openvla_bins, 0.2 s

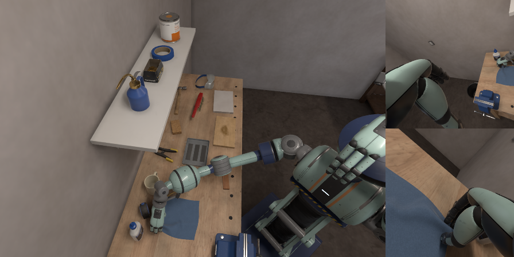R -162 485 1067, -8 65 76, -14 75 -65, 17, tips 15 29 125, 21 62 126, 4 60 126, -12 62 122. L 378 76 526, 0 64 77, 81 -45 38, 96, tips 15 12 123, 21 -106 124, 4 -106 125, -13 -107 122. Camera 1144, 0 -64 -76

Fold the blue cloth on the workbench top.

128 127 129 128 128 128 16 128 131 128 128 125 128 128 125 128 128 125 128 128 128 128 128 128 128 255 128 128 128 128 128 128 128 128 128 128 128 128
